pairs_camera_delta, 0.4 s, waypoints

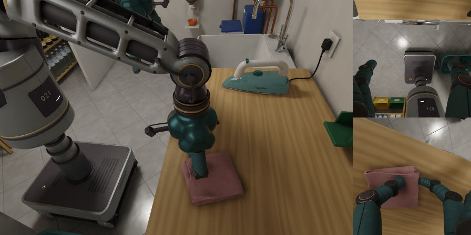R 55 137 634, 8 70 71, -17 -69 70, 41, tips 0 -36 231, 37 164 207, 0 33 234, -37 164 207. L -129 -273 815, 9 72 69, -17 70 -70, 202, tips 0 119 232, 37 -164 207, 0 -117 234, -37 -164 207. Camera 1489, -9 -72 -69

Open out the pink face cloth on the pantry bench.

R: position x=+2 y=+6 z=-6 rotation rx=+5.9 ry=-1.0 rz=+0.2 grip=-15 thumb thumb_x=+0 thumb_y=+8 thumb_z=+1 index index_x=+0 index_y=+1 index_z=-1 middle middle_x=+0 middle_y=-10 middle_z=+0 ring ring_x=+0 ring_y=+1 ring_z=-1 | L: position x=-1 y=+0 z=+0 thumb thumb_x=+0 thumb_y=+0 thumb_z=+0 index index_x=+0 index_y=+0 index_z=+0 ring ring_x=+0 ring_y=+0 ring_z=+0
